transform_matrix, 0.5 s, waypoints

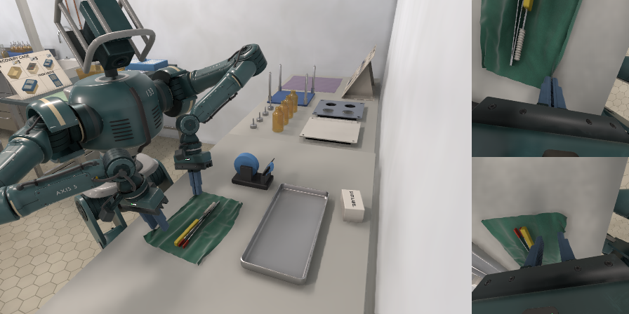R 374 -156 921, 7 26 -96, -96 -24 -14, 28. L 319 34 898, 25 -19 -95, -95 -26 -19, 2. Base. Camera 933 -485 1440, -57 67 -48, 77 63 -5
right matrix: 0.270 -0.960 0.071 0.374 -0.935 -0.244 0.259 -0.156 -0.232 -0.136 -0.963 0.921; gripper: 0.028
left matrix: 0.210 -0.946 0.247 0.319 -0.947 -0.259 -0.188 0.034 0.242 -0.195 -0.951 0.898; gripper: 0.002
base: 0.000 0.000 0.000

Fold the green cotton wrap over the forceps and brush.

right matrix: 0.214 -0.976 -0.034 0.411 -0.956 -0.217 0.198 -0.101 -0.201 -0.010 -0.980 0.928; gripper: 0.036
left matrix: 0.210 -0.946 0.248 0.319 -0.947 -0.259 -0.189 0.034 0.243 -0.195 -0.950 0.898; gripper: 0.004
base: 0.000 0.000 -0.001
